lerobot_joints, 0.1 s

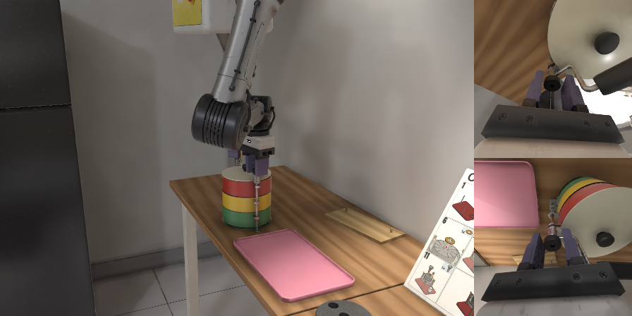R joints -29 18 -50 122 -11 -90 40, 81 -65 191, 0 0 -100, -19 98 0, 33. L joints 36 31 -122 126 17 -83 -118, 93 111 196, 0 0 -100, -81 -59 0, 33. Torso joints 622. Base. Camera -415 -1140 562, 36 89 -27, 93 -38 -1
{"right_j1.pos": -28.7, "right_j2.pos": 17.5, "right_j3.pos": -50.3, "right_j4.pos": 122.1, "right_j5.pos": -11.4, "right_j6.pos": -90.5, "right_j7.pos": 40.4, "right_grip.pos": 35, "left_j1.pos": 36.5, "left_j2.pos": 30.5, "left_j3.pos": -121.9, "left_j4.pos": 126.1, "left_j5.pos": 17.0, "left_j6.pos": -82.6, "left_j7.pos": -117.7, "left_grip.pos": 35, "t1.pos": 622.0, "forward.pos": 0.0, "left.pos": 0.0, "turn_left.pos": 0.0}

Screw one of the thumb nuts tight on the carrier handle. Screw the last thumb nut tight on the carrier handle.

{"right_j1.pos": -21.0, "right_j2.pos": 22.6, "right_j3.pos": -59.0, "right_j4.pos": 122.1, "right_j5.pos": -6.9, "right_j6.pos": -92.2, "right_j7.pos": 21.5, "right_grip.pos": 35, "left_j1.pos": 28.5, "left_j2.pos": 34.2, "left_j3.pos": -112.6, "left_j4.pos": 126.0, "left_j5.pos": 14.6, "left_j6.pos": -84.6, "left_j7.pos": -97.6, "left_grip.pos": 35, "t1.pos": 621.9, "forward.pos": 0.0, "left.pos": 0.0, "turn_left.pos": 0.0}
